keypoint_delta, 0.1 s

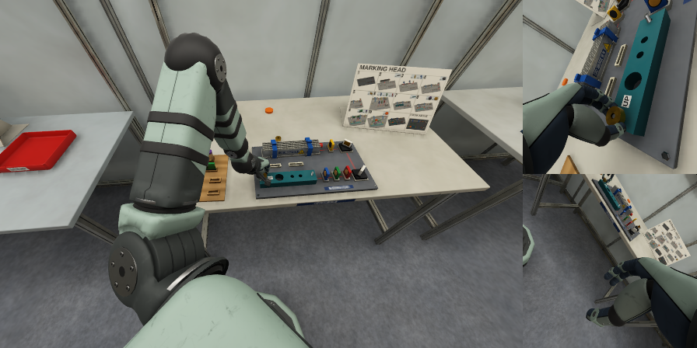R 543 471 -183, 0 100 0, -26 0 97, 51, tips 12 8 104, 20 71 105, 5 71 105, -8 34 56. L 3 593 455, 0 100 1, -48 1 -88, 20, tips 13 -26 103, 20 -60 105, 4 -58 104, -8 -36 47. Base. Head 40 52. Camera 653, 0 79 62, 100 0 0

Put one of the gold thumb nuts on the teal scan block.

R500500500501500496499500504t500499500i500500500m500500500r500500500 L500502502498499516500499477t501481492i499515496m501510497r500500500 B500500500
